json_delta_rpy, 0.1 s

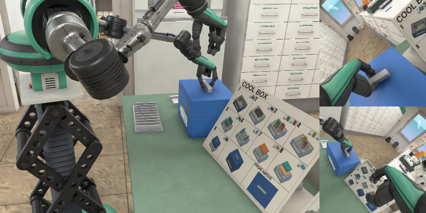R 400 -341 413, 0 0 -100, 98 20 0, 36, tips 15 21 124, 24 73 126, 6 72 125, -10 41 66, -22 39 60. L 595 -68 185, 1 -2 -100, -96 27 -2, 14, tips 15 -33 124, 23 -62 126, 6 -62 125, -10 -43 56, -22 -42 51. Base. Camera -86 -1085 630, 38 83 -41, 91 -41 1

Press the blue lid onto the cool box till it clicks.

{"left": {"position": {"x": 0.1, "y": 0.0, "z": 1.7}, "grip": 0.00}}
